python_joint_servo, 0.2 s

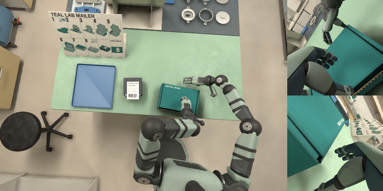R joints 103 10 38 55 -14 -48 -82, 613 -9 898, 8 19 -98, -1 98 19, 81, tips 13 -11 103, 18 88 104, 3 90 105, -11 90 102. L joints 139 7 60 123 59 3 22, 439 31 971, -3 0 -100, -100 -2 3, 62, tips 13 -2 104, 18 -77 105, 4 -77 106, -11 -77 102. Torso joints 688. Base. Camera 284 270 1964, 18 2 -98, 18 -98 1
right.servo_j([1.805, 0.182, 0.656, 0.956, -0.242, -0.837, -1.435])
right.gripper.move(0.081)
right.move_thumb(0.013, -0.011, 0.103)
right.move_index(0.018, 0.088, 0.104)
right.move_middle(0.003, 0.090, 0.105)
right.move_ring(-0.011, 0.090, 0.102)
left.servo_j([2.430, 0.127, 1.041, 2.144, 1.034, 0.050, 0.387])
left.gripper.move(0.062)
left.move_thumb(0.013, -0.002, 0.104)
left.move_index(0.018, -0.077, 0.105)
left.move_middle(0.004, -0.077, 0.106)
left.move_ring(-0.011, -0.077, 0.102)
torso.move(0.688)
base.move(0.000, 0.000, 0.000)

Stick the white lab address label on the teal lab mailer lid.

right.servo_j([1.860, 0.241, 0.638, 1.008, -0.253, -0.865, -1.439])
right.move_thumb(0.012, -0.011, 0.103)
right.move_index(0.018, 0.089, 0.104)
right.move_middle(0.003, 0.089, 0.105)
right.move_ring(-0.011, 0.090, 0.103)
left.servo_j([2.459, 0.251, 1.020, 2.211, 1.022, 0.101, 0.296])
left.gripper.move(0.049)
left.move_thumb(0.013, -0.011, 0.104)
left.move_index(0.018, -0.070, 0.105)
left.move_middle(0.004, -0.070, 0.106)
left.move_ring(-0.011, -0.070, 0.102)
torso.move(0.687)
